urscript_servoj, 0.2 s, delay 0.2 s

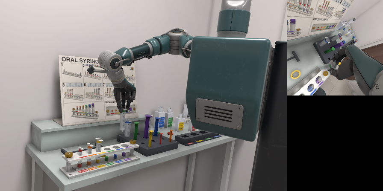R joints 111 31 -119 105 -88 105 -35, 481 -166 198, -17 -2 -98, 15 -99 -1, 16, tips 15 29 124, 24 60 126, 6 59 125, -10 42 56, -22 42 51. Torso joints 755. Base. Camera -87 645 411, 50 -85 -15, -85 -52 10
servoj([1.9369, 0.5477, -2.0699, 1.8313, -1.5401, 1.8354, -0.6057])
rq_move(214)
set_thumb([0.015, 0.029, 0.124])
set_index([0.024, 0.060, 0.126])
set_middle([0.006, 0.059, 0.125])
set_ring([-0.010, 0.042, 0.056])
set_little([-0.022, 0.042, 0.051])
set_torso([0.755])
set_base([0.000, 0.000, 0.0000])

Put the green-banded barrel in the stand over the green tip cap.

servoj([1.8837, 0.2953, -2.0628, 1.7653, -1.4219, 1.7818, -0.4258])
rq_move(253)
set_thumb([0.017, 0.039, 0.121])
set_index([0.023, 0.054, 0.124])
set_middle([0.006, 0.055, 0.124])
set_ring([-0.011, 0.042, 0.057])
set_base([0.000, 0.000, -0.0002])
